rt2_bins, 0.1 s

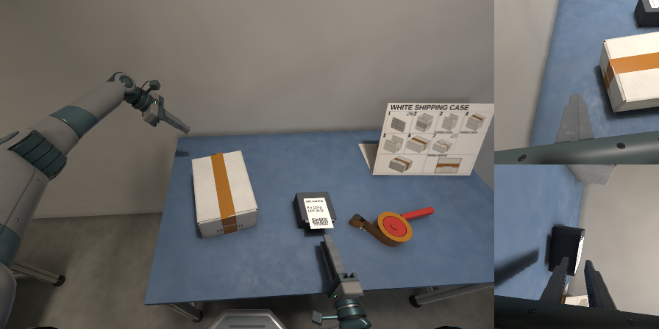R 383 -248 861, 99 5 -14, 14 1 99, 30. L 793 242 968, 14 -60 -79, -97 -22 0, 0. Base. Head 0 50. Camera 131 1 1544, 64 0 -77, 0 -100 0

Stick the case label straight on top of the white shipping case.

0 137 128 127 128 127 128 211 128 128 128 128 128 128 255 128 128 128 128 128
